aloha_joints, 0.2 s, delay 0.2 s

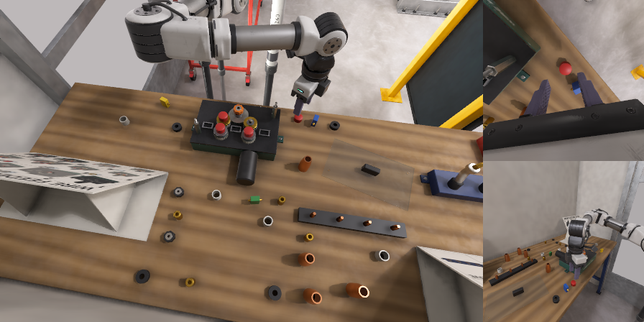R joints 20 102 -84 126 -77 87 -134, 514 266 76, 0 0 -100, -86 50 0, 47. Torso joints 589. Base. Camera 988 156 609, -44 -7 -90, -16 99 0
[0.356, 1.779, -1.471, 2.205, -1.344, 1.523, -2.330, 0.42, 0.589, 0.000, 0.000, 0.000]

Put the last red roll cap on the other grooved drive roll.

[0.353, 1.771, -1.486, 2.211, -1.361, 1.513, -2.327, 0.42, 0.589, 0.000, 0.000, 0.000]
